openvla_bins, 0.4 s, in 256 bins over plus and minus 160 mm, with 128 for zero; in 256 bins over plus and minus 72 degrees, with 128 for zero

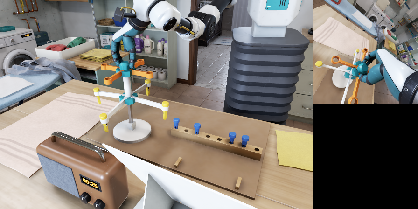R -104 -141 786, 4 87 49, -78 -28 56, 40, tips 16 19 124, 24 74 126, 6 74 126, -10 42 56, -22 41 51. Base. Camera 553, -4 -87 -49

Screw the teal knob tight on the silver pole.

128 128 128 128 128 128 133 128 129 128 128 126 127 128 127 128 128 127 133 128 128 131 128 128 128
